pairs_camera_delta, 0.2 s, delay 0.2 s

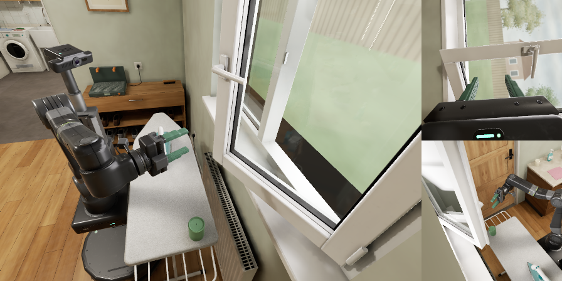R -80 3 574, 77 -37 52, 4 -79 -62, 60. Camera 1704, 4 -79 -62

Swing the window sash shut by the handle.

position x=+2 y=-36 z=-28
